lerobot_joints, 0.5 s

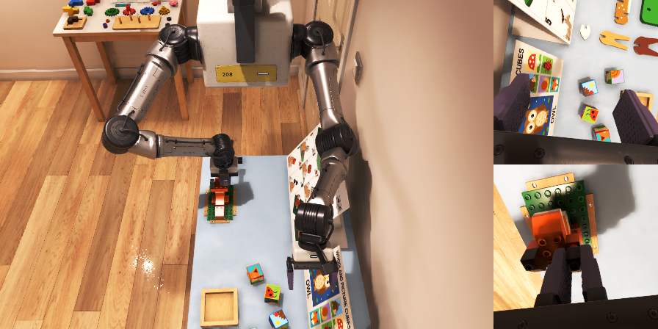R joints 78 27 -118 125 61 -70 -75, 321 -84 119, 0 0 -100, -1 100 0, 14. L joints 68 9 -40 50 28 -74 23, 794 162 307, 57 0 -82, 0 -100 0, 94. Torso joints 396. Base. Camera 1211 20 1285, -64 -2 -77, 0 100 -2
{"right_j1.pos": 78.3, "right_j2.pos": 27.0, "right_j3.pos": -118.3, "right_j4.pos": 124.6, "right_j5.pos": 60.6, "right_j6.pos": -69.6, "right_j7.pos": -75.2, "right_grip.pos": 15, "left_j1.pos": 67.7, "left_j2.pos": 8.7, "left_j3.pos": -39.9, "left_j4.pos": 49.6, "left_j5.pos": 27.9, "left_j6.pos": -73.9, "left_j7.pos": 23.5, "left_grip.pos": 100, "t1.pos": 395.7, "forward.pos": 0.0, "left.pos": 0.0, "turn_left.pos": 0.0}

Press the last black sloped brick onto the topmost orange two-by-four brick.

{"right_j1.pos": 77.7, "right_j2.pos": 27.4, "right_j3.pos": -118.8, "right_j4.pos": 124.2, "right_j5.pos": 59.9, "right_j6.pos": -69.1, "right_j7.pos": -75.6, "right_grip.pos": 0, "left_j1.pos": 67.7, "left_j2.pos": 8.6, "left_j3.pos": -39.9, "left_j4.pos": 49.5, "left_j5.pos": 27.9, "left_j6.pos": -73.9, "left_j7.pos": 23.5, "left_grip.pos": 100, "t1.pos": 395.5, "forward.pos": 0.2, "left.pos": 0.0, "turn_left.pos": 0.0}
